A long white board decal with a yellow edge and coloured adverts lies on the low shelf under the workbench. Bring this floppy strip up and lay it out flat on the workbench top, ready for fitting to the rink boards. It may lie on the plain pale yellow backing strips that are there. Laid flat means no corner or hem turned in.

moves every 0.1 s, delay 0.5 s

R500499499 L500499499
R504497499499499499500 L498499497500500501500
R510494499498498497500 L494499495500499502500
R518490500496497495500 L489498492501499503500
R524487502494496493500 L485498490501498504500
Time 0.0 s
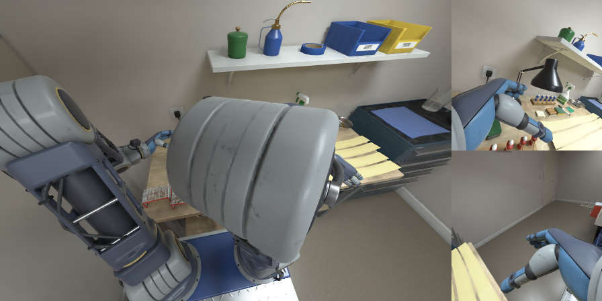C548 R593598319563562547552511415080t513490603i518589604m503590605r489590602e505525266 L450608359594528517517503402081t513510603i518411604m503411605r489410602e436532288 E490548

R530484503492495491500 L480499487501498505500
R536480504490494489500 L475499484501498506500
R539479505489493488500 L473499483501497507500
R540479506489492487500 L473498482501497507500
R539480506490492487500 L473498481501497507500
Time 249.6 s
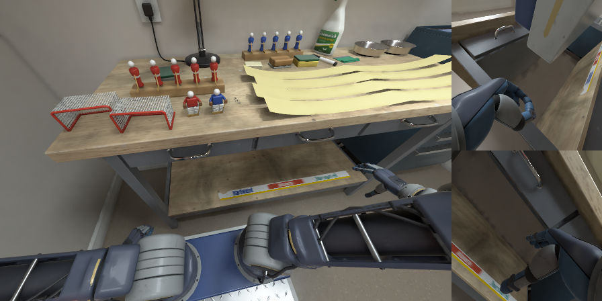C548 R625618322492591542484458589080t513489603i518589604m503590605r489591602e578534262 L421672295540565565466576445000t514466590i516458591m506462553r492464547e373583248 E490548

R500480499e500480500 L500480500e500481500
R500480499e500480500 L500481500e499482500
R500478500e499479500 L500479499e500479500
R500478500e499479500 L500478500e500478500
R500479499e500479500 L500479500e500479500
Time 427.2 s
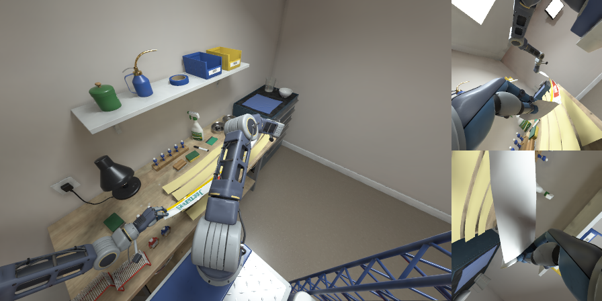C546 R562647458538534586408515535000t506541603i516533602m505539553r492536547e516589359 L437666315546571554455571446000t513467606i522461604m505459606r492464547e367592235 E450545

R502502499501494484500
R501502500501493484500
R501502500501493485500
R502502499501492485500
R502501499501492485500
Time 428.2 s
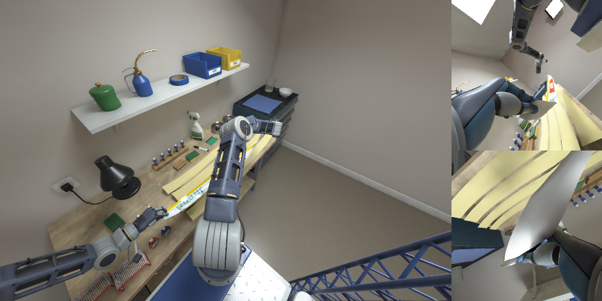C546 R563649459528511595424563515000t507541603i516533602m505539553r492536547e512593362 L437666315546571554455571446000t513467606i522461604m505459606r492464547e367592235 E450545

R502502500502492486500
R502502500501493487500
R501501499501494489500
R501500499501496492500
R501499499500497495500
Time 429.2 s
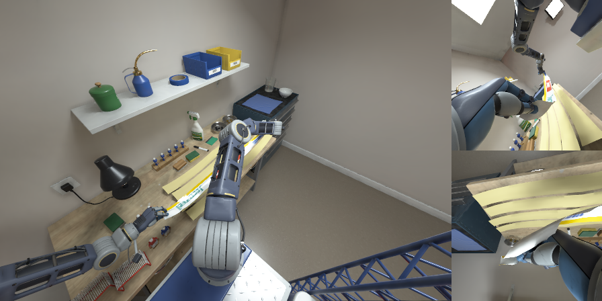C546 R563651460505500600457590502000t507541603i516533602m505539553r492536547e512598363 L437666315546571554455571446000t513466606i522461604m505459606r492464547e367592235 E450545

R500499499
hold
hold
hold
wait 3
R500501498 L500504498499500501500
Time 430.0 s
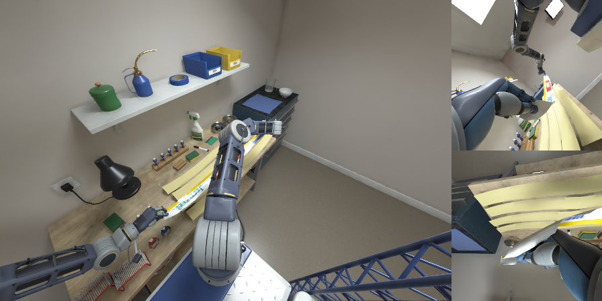C546 R563651460505500600458591502000t507541603i516533602m505539553r492536547e511598363 L437666315546571554455571446000t513466606i522461604m505459606r492464547e367592235 E450545

R499503498 L499509497498500502500
R497505497 L499514496497500503500e498507500
R495506496 L499519495496500503500
R494508495 L498524494495500504500
R494510495 L498529493495500505500
R494512495 L498531493494500505500
R493512495 L498531493494500505500
R493511495e491506502 L497530492494500505500
R493511495 L497530492494500505500
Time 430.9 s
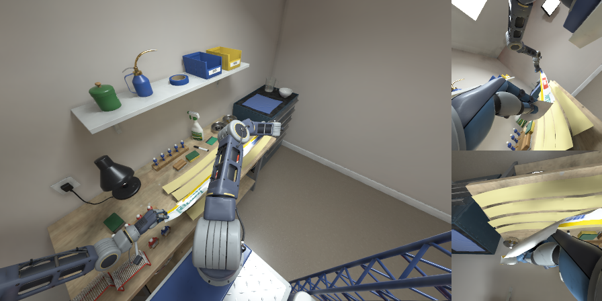C546 R561654459505500600458591502000t507541603i516533602m505539553r492536547e509599363 L436675313542576549451565442000t513466606i522461604m505459606r492464547e366596236 E450545

R493511495 L497531493494500505500
R493511495 L498531493494500505500
R493511495 L498528493495500505500
R494509496 L498525494495500505500
R495508497 L498521495496500504500
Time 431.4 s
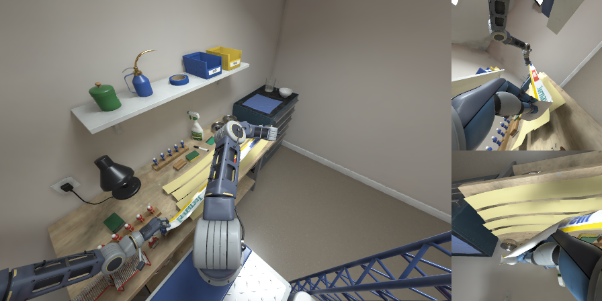C546 R557660457505500600458591502000t506541603i516533602m505539553r492536547e505601364 L434690309536584542446555436000t513466606i522461604m505459606r492464547e365604240 E450545

R496507497 L499519495496500503500e500512503
R496505497 L499516496497500503500
R497504497 L499513496497500503500
R499503497 L499509497
R500502498 L500506498499500501500
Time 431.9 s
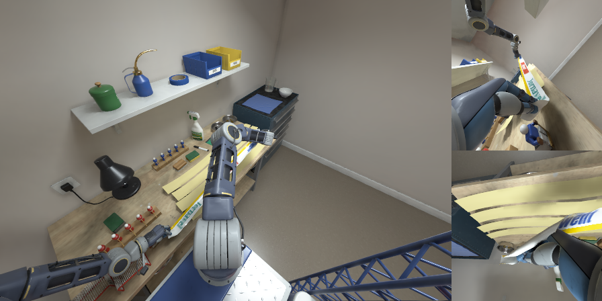C546 R554666455505500600458591502000t506541603i516533602m505539553r492536547e503603365 L433706306528590533442544431000t513466606i522461604m505459606r492464547e365612243 E450545

hold
R500499499
hold
hold
hold
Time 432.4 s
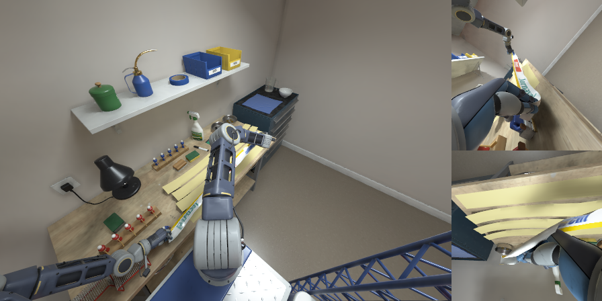C546 R552669454505500600458591502000t506541603i516533602m505539553r492536547e501604365 L432714305525593529440538429000t513466606i522461604m505459606r492464547e365616245 E450545

hold
hold
hold
R501503499 L500500499
R501507500
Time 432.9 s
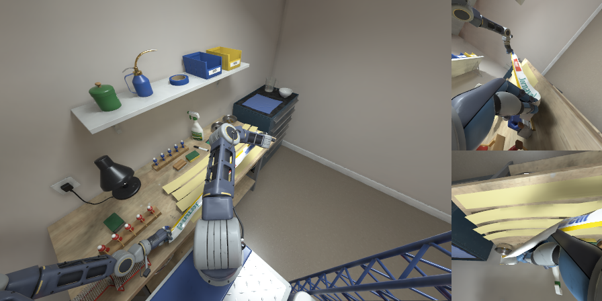C546 R551670454505500600458591502000t506541603i516533602m505539553r492536547e501604365 L432714304524593529440537429000t513466606i522461604m505459606r492464547e365616245 E450545

R502511500 L501501499
R502515501
R503520501 L500501499
R503524501 L500501499
R503524501 L500501499
R503525501 L500501499
R502525501 L501502499
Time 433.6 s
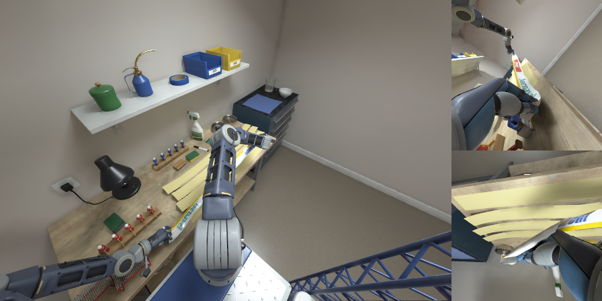C546 R552674455505500600458591502000t506541603i516533602m505539553r492536547e503608365 L432715304524593529440538429000t513466606i522461604m505459606r492464547e365616245 E450545

R502525501 L501502499
R503525500
R502525500 L500501499
R502522500 L500502499
R502520500
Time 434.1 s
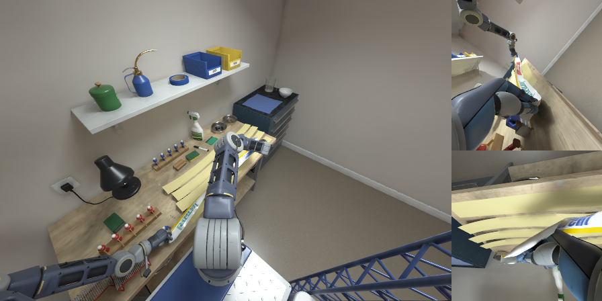C546 R553687456505500600458591502000t506541603i516533602m505539553r492536547e507618365 L432716304524593529440537429000t513466606i522461604m505459606r492464547e365617245 E450545

R501516500 L501501499
R501513500
R501509499 L501500499
R501506499 L501500499
hold
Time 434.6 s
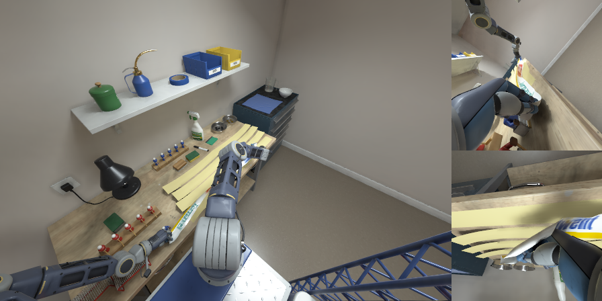C546 R554700456505500600458591502000t506541603i516533602m505539553r492536547e512630364 L432717304524593529440537429000t513466606i522461604m505459606r492464547e365618245 E450545

hold
hold
hold
hold
hold
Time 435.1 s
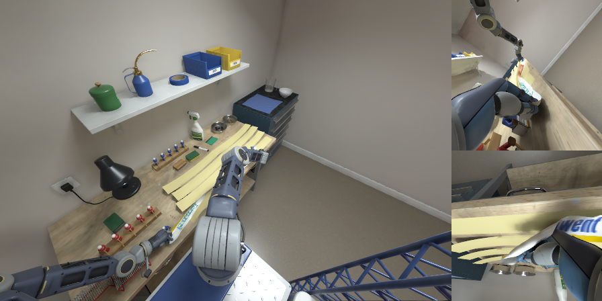C546 R555706457505500600458591502000t506541603i516533602m505539553r492536547e514634363 L432718304524593529440537429000t513466606i522461604m505459606r492464547e365619245 E450545

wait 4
Re498502501 Le500500499
Re497502502 L500498499e500500499
Re496502503 Le500500498
Re495502503 Le500500498
Re495503503 Le500501498
Re495503503 Le500501498
R501498499e495503503 Le501501498
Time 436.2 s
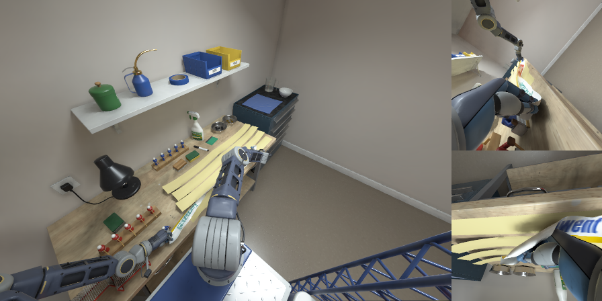C546 R554706457505500600458591502000t506541603i516533602m505539553r492536547e513634363 L432717304524593529440537429000t513466606i522461604m505459606r492464547e365618245 E450545

Re494504503 Le501501497
Re494504502 Le502501497
Re495504502 Le502501496
Re495505501 Le502501496
R500499499e496505501 Le502501496
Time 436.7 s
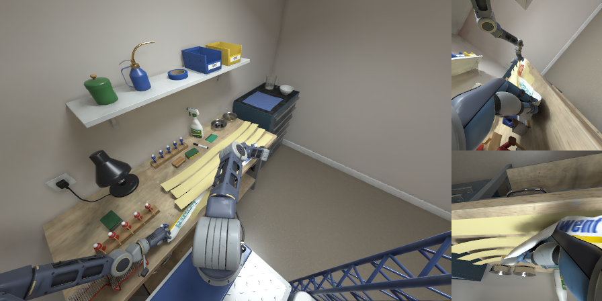C545 R549692461503500600458591501000t506541603i516533602m505539553r492536547e507622368 L429703307524593529442537428000t513466606i522461604m505459606r492464547e364605245 E450545

Re497504501 Le503501496
Re496506500 L501500500e503502495
Re496506500 Le504502495
R501499499
Re499503500 L500500499e501501497
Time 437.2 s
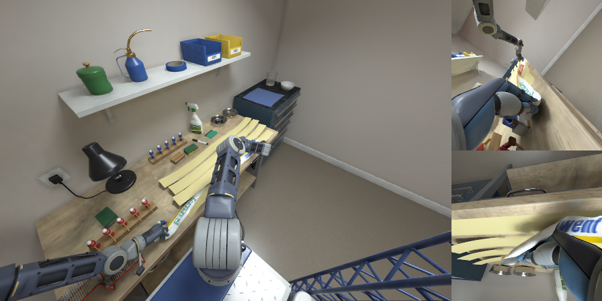C545 R555690461504500600458591502000t506541603i516533602m505539553r492536547e509622370 L434701308524593529441537429000t513466606i522461604m505459606r492464547e369603245 E450545

Le500502498
hold
L501499499
hold
hold
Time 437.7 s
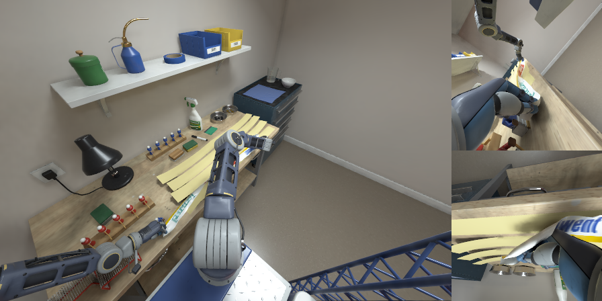C545 R552674460504500600458591502000t506541603i516533602m505539553r492536547e505609368 L431686306524593529441537429000t513466606i522461605m505459606r492464547e368588241 E450545

hold
hold
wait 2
R501499500 L500499499
R503499502
R505498503 L500498498
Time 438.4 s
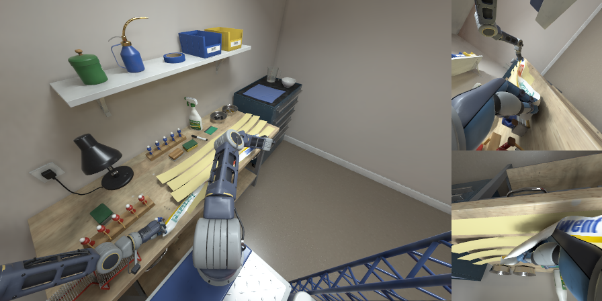C545 R552674460504500600458591501000t506541603i516533602m505539553r492536547e505608368 L431685306524593529441537429000t513466606i522461605m505459606r492464547e368588241 E450545

R506498504 L499498498
R507497505 L499497498
R506498505501499500500
R506498504 L499497498
R506498504
R505497504 L499498497
R504498502
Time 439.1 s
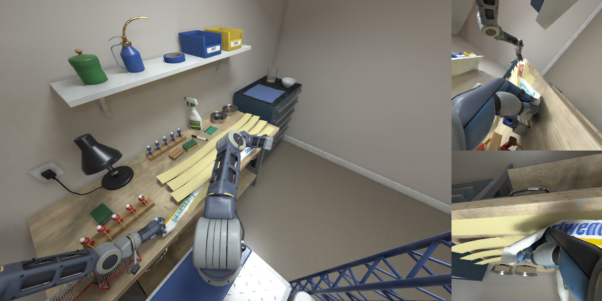C545 R555673463504500600458591502000t506541603i516533602m505539553r492536547e508610368 L431685306524593529441538429000t513466606i522460605m505459606r492464547e368587240 E450545

R503498500
hold
hold
hold
L500498498
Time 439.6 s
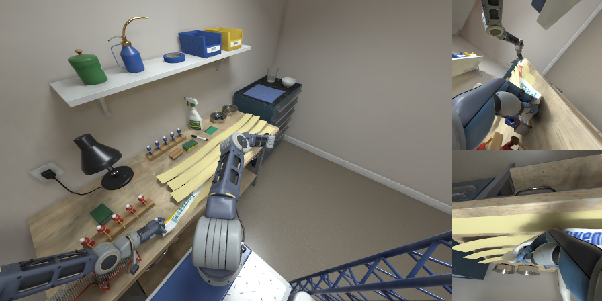C545 R557673465503500600458591502000t506541603i516533602m505539553r492536547e511612367 L431684306524593529441538429000t513466606i522460605m505458607r492464547e368587239 E450545

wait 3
R500496499 L500498497
R500492499 L500497498
R500488498 L500495498
R499486497 L500494497
R498482497 L500493497
R498479497 L500492498
R499477497 L500491497
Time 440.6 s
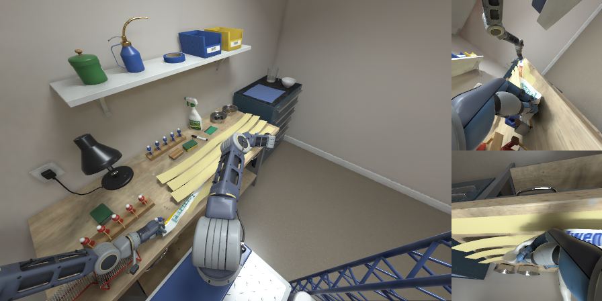C545 R557672465503500600458591502000t506541603i516533602m505539553r492536547e511611367 L431684306524593529441538429000t513466606i522460605m505458607r492464547e368586239 E450545

R499478497 L500491497
R498477497 L500491497
R498477497 L500491497
R498477497 L500492497
R499478497 L500492497
